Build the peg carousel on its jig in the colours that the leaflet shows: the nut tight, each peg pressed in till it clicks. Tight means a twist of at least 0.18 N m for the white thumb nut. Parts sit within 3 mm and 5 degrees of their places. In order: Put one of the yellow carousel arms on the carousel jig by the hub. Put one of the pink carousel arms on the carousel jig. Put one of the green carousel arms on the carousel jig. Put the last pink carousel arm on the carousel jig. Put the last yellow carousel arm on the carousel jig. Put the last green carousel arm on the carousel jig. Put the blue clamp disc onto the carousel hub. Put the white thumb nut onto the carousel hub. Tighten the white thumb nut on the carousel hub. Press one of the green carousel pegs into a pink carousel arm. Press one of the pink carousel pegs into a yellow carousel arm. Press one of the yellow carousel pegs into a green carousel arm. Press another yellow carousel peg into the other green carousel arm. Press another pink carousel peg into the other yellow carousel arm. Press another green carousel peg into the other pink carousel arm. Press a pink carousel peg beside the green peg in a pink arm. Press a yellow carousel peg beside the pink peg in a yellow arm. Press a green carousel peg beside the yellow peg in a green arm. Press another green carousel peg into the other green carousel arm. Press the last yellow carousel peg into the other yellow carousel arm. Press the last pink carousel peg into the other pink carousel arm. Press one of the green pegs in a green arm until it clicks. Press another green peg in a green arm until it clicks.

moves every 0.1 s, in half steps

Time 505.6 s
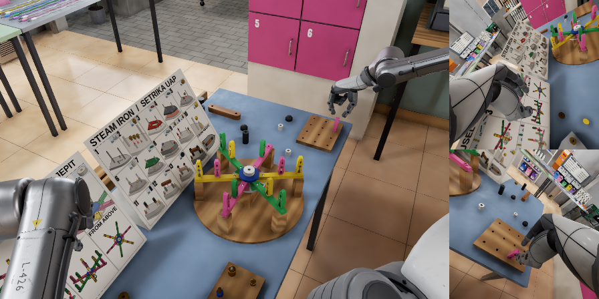C541 R594674501500600500412500547010t516532634i516570635m507547579r489544571e676585438 L428638351500600500507500400032t515473634i525425635m507425635r489456571e464591245

R500526500
R501520498
R503516497
R503512497
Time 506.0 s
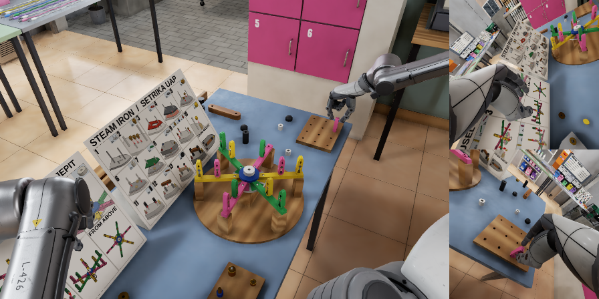C541 R594680501500600500412500548010t516532634i516570635m507547579r489544571e675587439 L428638351500600500507500400032t515473634i525425635m507425635r489456571e463591245

R501508498
R500504500
hold
hold
